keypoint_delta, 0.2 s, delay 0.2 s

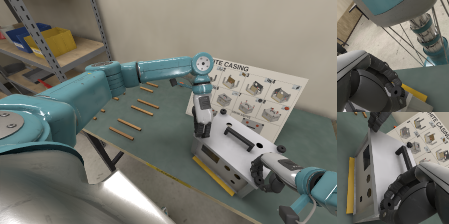R 254 431 149, 0 100 -2, -4 2 100, 17, tips 14 30 124, 24 62 125, 6 61 124. L 106 432 320, 0 100 1, -21 -1 98, 17, tips 15 -31 125, 24 -62 125, 6 -63 125. Base. Head 39 47. Camera 1441, 0 73 69, 100 0 0

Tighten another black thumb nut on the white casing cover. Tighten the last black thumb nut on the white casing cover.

R500500499480500505520499505t500497501i500503500m500502500 L500499500518500501479499493t500503500i500498500m500497500 B500500500 E500500
